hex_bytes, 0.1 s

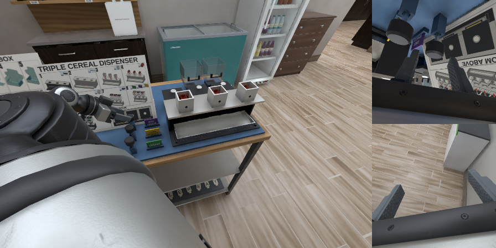R 515 49 -68, 80 53 29, 52 -36 -77, 110. L -257 397 435, 48 74 47, -70 0 71, 50. Base. Head 45 46. Camera 510, 0 72 70, 100 0 0

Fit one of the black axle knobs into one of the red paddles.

8008008008008008000008147FC84C8008008008BF800800800800800
